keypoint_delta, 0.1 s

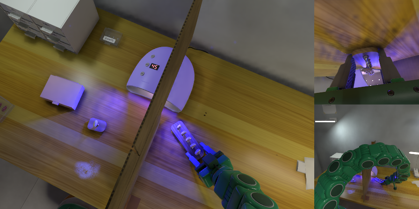R 125 873 100, -39 71 58, -82 1 -57, 45. Camera 1632, 0 96 29, 100 0 0

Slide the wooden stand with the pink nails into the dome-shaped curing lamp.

R500500500492501494509500506
